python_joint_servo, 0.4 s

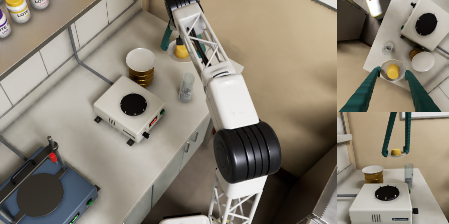R joints -6 7 90 -14 62 33, 860 4 1101, 37 -17 -91, 38 93 -2, 125. Torso joints 180. Camera -116 297 2250, 50 -14 -85, -16 -99 6
arm.servo_j([-0.112, 0.128, 1.574, -0.237, 1.086, 0.570])
arm.gripper.move(0.125)
torso.move(0.180)

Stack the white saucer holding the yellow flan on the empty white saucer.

arm.servo_j([-0.189, 0.152, 1.568, -0.169, 1.036, 0.431])
arm.gripper.move(0.107)
